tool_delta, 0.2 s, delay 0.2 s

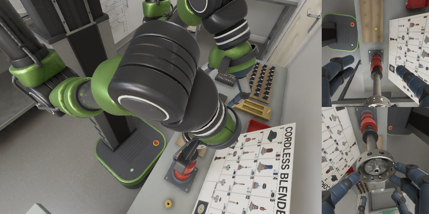R 90 312 177, 15 90 42, -86 -9 50, 55, tips 0 -36 145, 12 41 147, -12 32 146. L 145 310 278, 0 100 0, 79 0 -61, 73, tips 0 45 146, 12 -45 147, -12 -44 147. Base. Camera 1434, 0 79 61, 100 0 0

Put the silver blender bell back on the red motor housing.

R501500506500500500485t500522495i500473495m500484496 L500500500500500500501t500501500i500500500m500500500 B500500500
